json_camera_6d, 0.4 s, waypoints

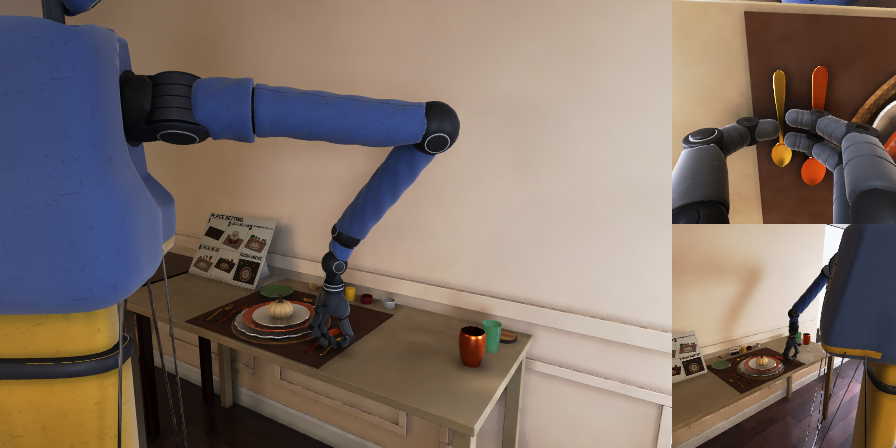R -16 370 1445, -4 97 25, -79 -18 58, 5, tips 0 -16 158, 15 11 160, -15 12 159. Base. Camera 676, 0 -98 -21
{"arm": {"position": [-0.016, 0.370, 1.445], "rotation": [-0.606, 0.170, -0.777, -0.794, -0.183, 0.579], "gripper": 0.005, "thumb": [0.000, -0.016, 0.158], "index": [0.015, 0.011, 0.160], "middle": [-0.015, 0.012, 0.159]}, "base": [0.000, 0.000, 0.000]}

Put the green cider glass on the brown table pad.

{"arm": {"position": [-0.015, 0.366, 1.444], "rotation": [-0.605, 0.164, -0.779, -0.795, -0.181, 0.579], "gripper": 0.018, "thumb": [0.000, -0.022, 0.158], "index": [0.015, 0.019, 0.160], "middle": [-0.015, 0.019, 0.159]}, "base": [0.000, 0.000, -0.001]}
